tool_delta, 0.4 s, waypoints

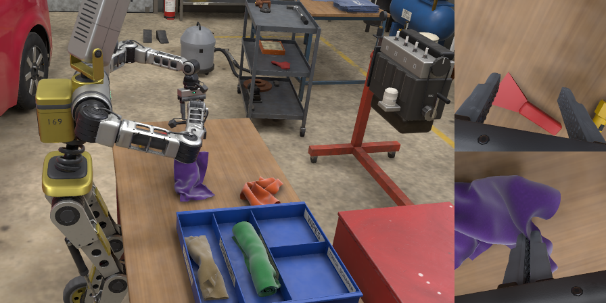R -61 1022 1791, -4 99 15, -23 -15 96, 3. L -77 978 2036, 8 99 -15, -88 0 -47, 70. Base. Camera 1130, 4 49 87, 100 -7 0

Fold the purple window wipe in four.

R500506508501500500497 B500500500
